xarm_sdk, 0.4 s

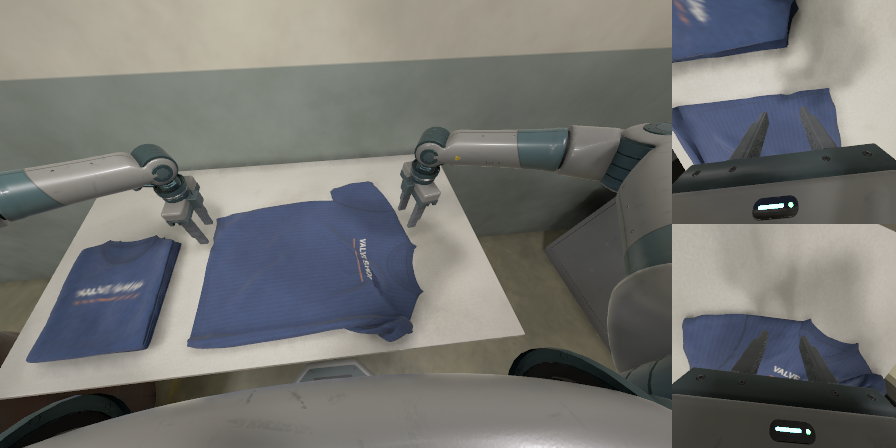R 580 -270 926, 0 0 -100, -98 -18 0, 59. L 576 347 926, 0 0 -100, 100 1 0, 59. Base. Head -5 55. Camera 128 -6 1559, 57 -5 -82, -9 -100 0
right.set_servo_cartesian([579.9, -270.0, 926.4, 179.8, 0.2, -79.5])
right.set_gripper_position(389)
left.set_servo_cartesian([576.0, 347.2, 926.2, -180.0, -0.1, 90.7])
left.set_gripper_position(391)
base.move(0.0, 0.0, 0.0)
head.move(-5.1, 55.0)

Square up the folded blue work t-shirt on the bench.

right.set_servo_cartesian([580.5, -266.4, 883.3, 179.9, 0.1, -88.1])
left.set_servo_cartesian([594.5, 348.4, 882.9, -180.0, -0.1, 90.7])
head.move(-5.2, 54.9)
